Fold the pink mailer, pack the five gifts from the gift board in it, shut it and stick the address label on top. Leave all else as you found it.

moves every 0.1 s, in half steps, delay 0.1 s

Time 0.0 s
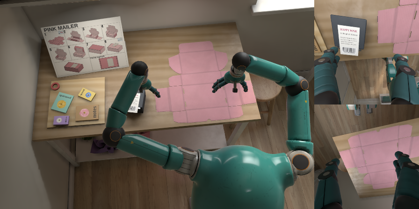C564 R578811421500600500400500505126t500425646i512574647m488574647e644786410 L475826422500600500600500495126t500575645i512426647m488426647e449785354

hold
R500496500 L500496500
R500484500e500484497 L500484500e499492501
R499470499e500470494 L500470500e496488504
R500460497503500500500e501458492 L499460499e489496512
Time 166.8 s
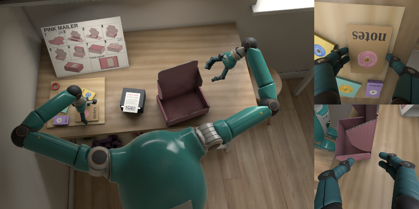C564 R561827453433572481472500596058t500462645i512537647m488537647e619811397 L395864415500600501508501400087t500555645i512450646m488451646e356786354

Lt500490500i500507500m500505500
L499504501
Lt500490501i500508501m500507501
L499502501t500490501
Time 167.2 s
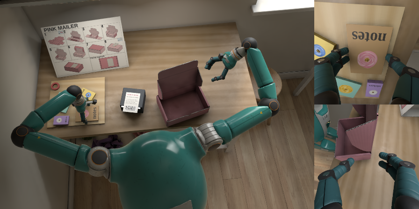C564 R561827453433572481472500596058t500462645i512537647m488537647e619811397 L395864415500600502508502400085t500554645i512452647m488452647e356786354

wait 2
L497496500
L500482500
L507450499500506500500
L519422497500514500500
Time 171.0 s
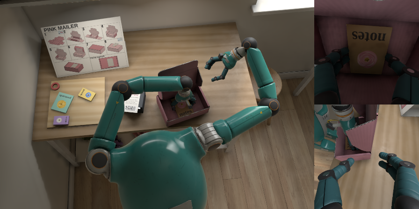C564 R561827453433572481472500596058t500462645i512537647m488537647e619811397 L525865426501600500406501465085t500553645i512451647m488451647e453793409

Lt500498500i500502500m500502500
Lt500501500i500499500m500499500
Lt500502500i500498500m500498500
Lt500503500i500496500m500496500
Lt500504500i500495500m500495500
Lt500504500i500494500m500494500
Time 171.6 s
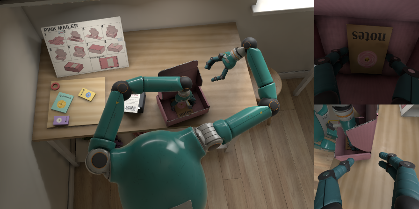C564 R561827453433572481472500596058t500462645i512537647m488537647e619811397 L525865426501600500406501465092t500557645i512448647m488447647e453793410

Li500495500
Lt500501500
hold
L500492500
L499454499
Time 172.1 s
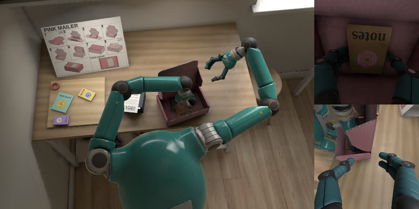C564 R561827453433572481472500596058t500462645i512537647m488537647e619811397 L525864426501600500406501465099t500559645i512443647m488443647e453792410

L496412496e490448495
L490400474e485436492
L479412452500502500500m500499500e469438493
L448446442
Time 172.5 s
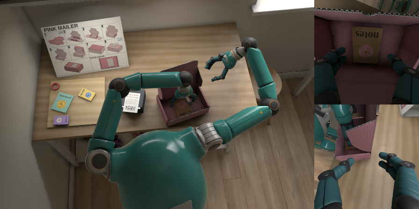C564 R561827453433572481472500596058t500462645i512537647m488537647e620811397 L523845420501600501406501465099t500559645i512443647m488443647e449780408

L420474440499504501500
L406492442
L401500446499504501500e405484496
L401502452499504501500
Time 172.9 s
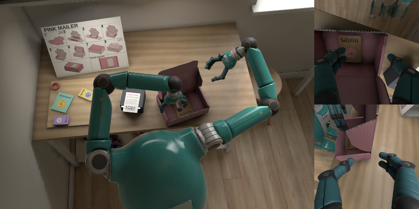C564 R560827453433572481472500596058t500462645i512537647m488537647e619811397 L503842407501600501405501468099t500559645i512443647m488443647e428775408

L399502456499506501500
L397502468497508500500
L393504482497508500500
L390504499499510501500e390506461
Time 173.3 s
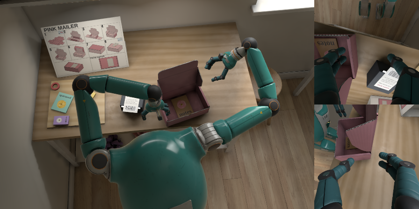C564 R561827453433572481472500596058t500462645i512537647m488537647e620811397 L484842401501600501404502472099t500559645i512443647m488443647e405776404

L390504512499514501500
L391506522499514501500
L392510529499514501500
L393508530499516501500
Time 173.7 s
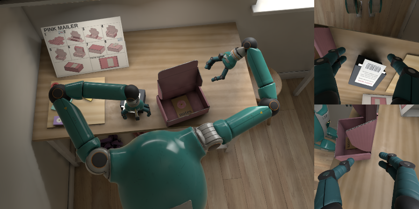C564 R561827453433572481472500596058t500462645i512537647m488537647e620811397 L459843404501600500402501482099t500559645i512443647m488443647e382779392

L394506528501516501500
L392506529501514501500e431510425
L395504529500514500500e442506426
L393502530500514500500e450510429
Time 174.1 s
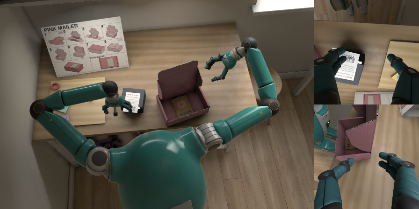C564 R561827453433572481472500596058t500462645i512537647m488537647e620811397 L433844411502600500400502494099t500559645i512443647m488443647e367782375

L393502530501514501500e463508437
L392504532500516503500
L393504530499516501500
L396504531501514501500
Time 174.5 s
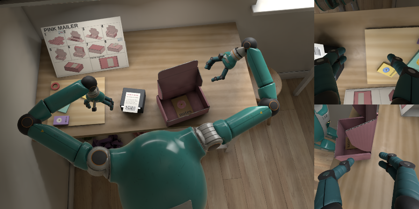C564 R561827453433572481472500596058t500462645i512537647m488537647e620811397 L409845418502600499400502506099t500559645i512443647m488443647e359785362

L395506529501514501500
L395504529501516501500
L392504532501516501500e493502480
L393506530500514500500e496502490
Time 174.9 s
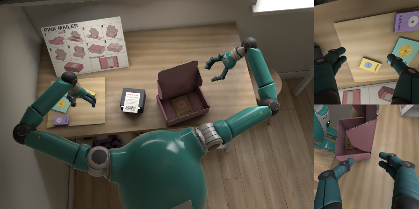C564 R561827453433572481472500596058t500462645i512537647m488537647e620811397 L386846424502600499401502517099t500559645i512443647m488443647e356786356

L393504530500514500500e497508497
L395506529501516501500e500508506
L402504528501514501500
L441502518501508501500
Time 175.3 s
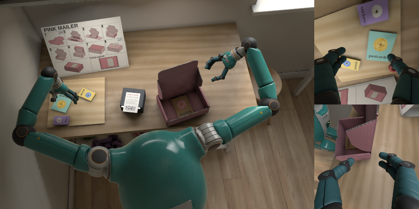C564 R560827453433572481472500596058t500462645i512537647m488537647e620810397 L365847430502600499404502526099t500559645i512443647m488443647e356788357

hold
hold
L501500499
L500508500
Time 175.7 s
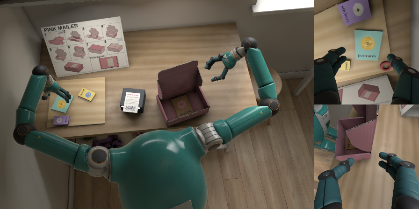C564 R561827453433572481472500596058t500462645i512537647m488537647e620811397 L360847432502600500404502529099t500559645i512443647m488443647e356788357

L500544503
L501578504t500497500i500502500m500502500
L501574501t500495501
L501550501500502500500t500498500
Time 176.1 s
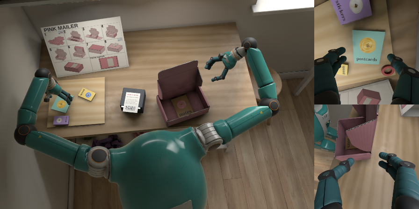C564 R561827453433572481472500596058t500462645i512537647m488537647e620811397 L360859432502600499404502529097t500558645i512444647m488443647e356793358

L500528500t500498500
L500514500t500501500
L500506500t500498500i500502500m500502500
Lt500494500i500505500m500505500
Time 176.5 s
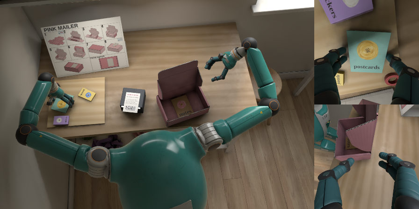C564 R561827453433572481472500596058t500462645i512537647m488537647e620810397 L360864432501600499404501529094t500556646i512445647m488444647e356794359

Lt500493500i500506500m500506500
Lt500497500i500503500m500503500
Lt500497500i500505500m500504500
Lt500502500i500499500m500505500
Li500499500
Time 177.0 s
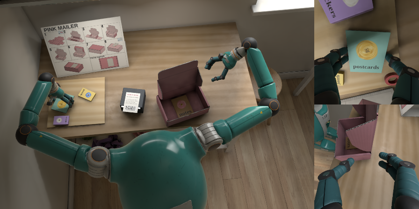C564 R561827453433572481472500596058t500462645i512537647m488537647e620811397 L360864432501600500404501529088t500554645i512448647m488449647e356794359

Lt500498500i500501500m500501500
Lt500493500i500504500m500502500
Lt500490500i500506500m500504500
Li500506500
Li500507500m500507500
hold
Li500507500
L501500499t500491501
L500494500
L501482499
L513448497500496500500
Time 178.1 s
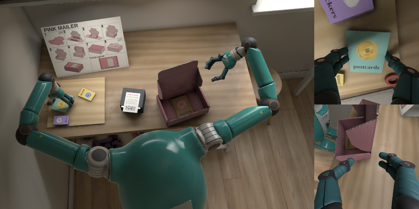C564 R560827453433572481472500596058t500462645i512537647m488537647e620811397 L360863432501600499404502529086t500553645i512450646m488450646e356794358

L527420492500492500500e502468490
L556424485500488500500e502466487
L581446476500484500500e502474490
L594466473500484500500e502480493
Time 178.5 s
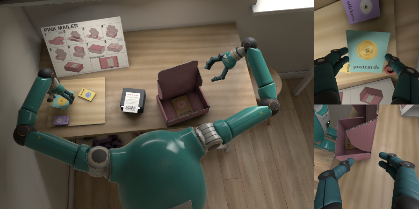C564 R561827453433572481472500596058t500462645i512537647m488537647e620811397 L369849429501600500403501523086t500553646i512450646m488450646e356787356

L600482470499484499500
L605490471499486499500
L605496471499486499500
L605496471500486500500
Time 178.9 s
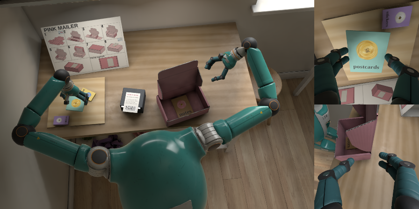C564 R560827453433572481472500596058t500462645i512537647m488537647e620811397 L392845423501600500401501511085t500552646i512450646m488450646e357785357

L602496471500488500500
L602496471499488499500e520488541
L601496472499486499500
L602496473499486499500
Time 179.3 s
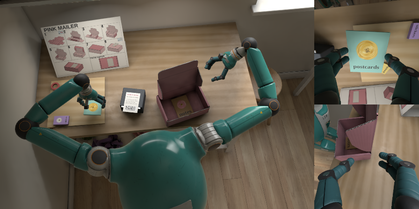C564 R560827453433572481472500596058t500462645i512537647m488537647e619811397 L414844417500600500400500501085t500552646i512450646m488450646e361783366

L602498471499486499500
L604496469499486499500
L602496471500486500500e551486567
L604496472501486499500e563480567
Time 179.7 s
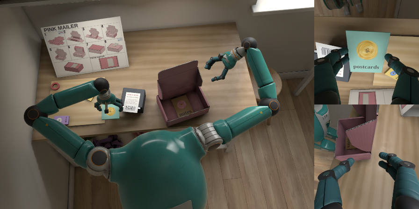C564 R560827453433572481472500596058t500462645i512537647m488537647e619811397 L437843410500600500400500491085t500552646i512450646m488450646e371781381

L604496472500486497500e570482566
L602496471499488499500e580482566
L602498471500488500500
L604498472500486500500
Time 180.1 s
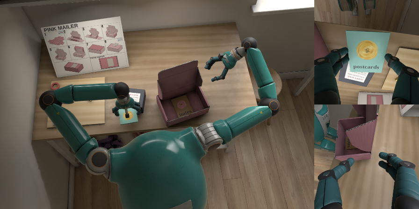C564 R560827453433572481472500596058t500462645i512537647m488537647e619811397 L460843404500600500402500481085t500552646i512450646m488450646e388777395

L606498478499486499500
L604496491499488499500
L603496502501490499500e603484532
L602498519501492499500
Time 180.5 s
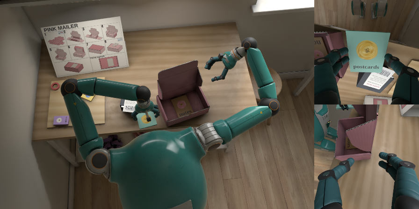C564 R560827453433572481472500596058t500462645i512537647m488537647e619811397 L483842400500600500404500472085t500552646i512450646m488450646e412774405

L599500533499494499500
L595500544499496499500
L593500551501496499500
L593500554e592508501
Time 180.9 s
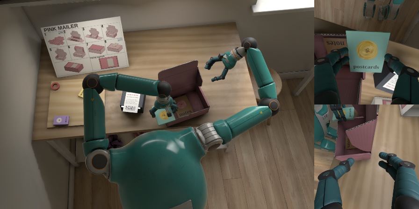C564 R560827453433572481472500596058t500462645i512537647m488537647e619811397 L505842408500600499405500467085t500552646i512450646m488450646e433776409

L592504555501498499500e590510495
L575528557501498499500
L553558554501498499500
L527584540
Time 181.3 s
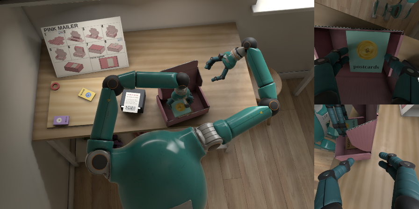C564 R561827453433572481472500596058t500462645i512537647m488537647e620811397 L523846420500600499406499465085t500552646i512450646m488450646e451783408

L510594523
L501570510e504532504
L500530503e499510501
L500510500t500494499i500505500m500505500
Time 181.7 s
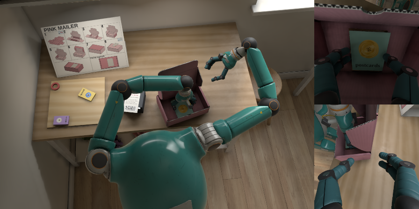C564 R560827453433572481472500596058t500462645i512537647m488537647e619811397 L525862424500600500406500465074t500546646i512455646m488455646e453790409

Lt500497500i500503500m500503500
Lt500501500i500499500m500499500
Lt500507501i500492501m500492501
Lt500512500i500487500m500487500
